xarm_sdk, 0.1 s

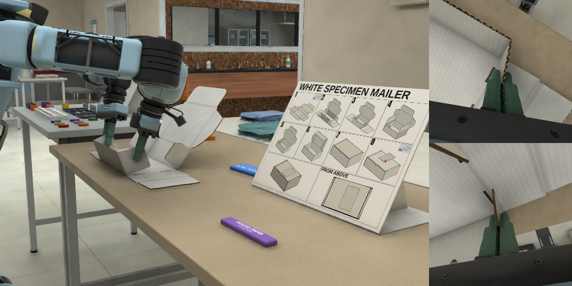R 422 -127 59, -26 20 -95, -36 -93 -10, 2. L 438 135 60, -28 -16 -95, -23 97 -10, 3. Base. Camera -138 -1355 331, 54 82 -17, 83 -55 0
right.set_servo_cartesian([421.9, -127.4, 59.3, -173.9, 18.0, -19.1])
right.set_gripper_position(16)
left.set_servo_cartesian([438.1, 135.0, 60.3, -174.0, -17.7, -168.6])
left.set_gripper_position(26)
base.move(0.0, 0.0, 0.0)

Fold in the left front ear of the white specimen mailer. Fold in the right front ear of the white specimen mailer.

right.set_servo_cartesian([421.9, -127.4, 59.3, -174.0, 17.9, -19.2])
right.set_gripper_position(310)
left.set_servo_cartesian([438.2, 135.1, 59.4, -174.1, -17.8, -168.5])
left.set_gripper_position(287)
base.move(0.2, 0.0, 0.0)
